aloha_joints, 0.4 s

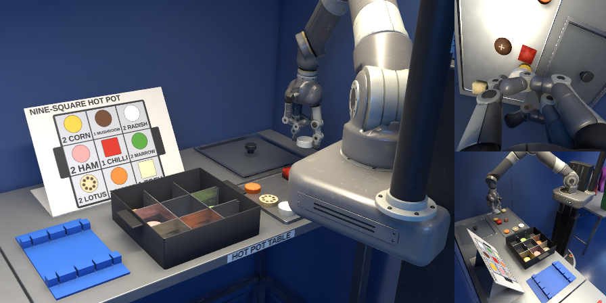R joints 51 52 10 81 -23 54 -56, 531 -451 145, 4 0 -100, 100 4 4, 50, tips 0 -59 186, 30 -26 118, 0 15 190, -30 -25 119. Torso joints 924. Base. Camera -329 878 725, 61 -70 -38, -75 -67 3
[0.884, 0.908, 0.168, 1.415, -0.395, 0.936, -0.969, 0.33, 0.000, -0.059, 0.186, 0.030, -0.026, 0.118, 0.000, 0.015, 0.190, -0.030, -0.025, 0.119, 0.924, 0.000, 0.000, 0.000]

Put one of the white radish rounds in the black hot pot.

[0.859, 0.856, 0.235, 1.535, -0.449, 0.884, -1.127, 0.23, 0.000, -0.056, 0.187, 0.031, -0.026, 0.118, 0.000, 0.013, 0.190, -0.030, -0.026, 0.120, 0.924, 0.000, 0.000, 0.000]
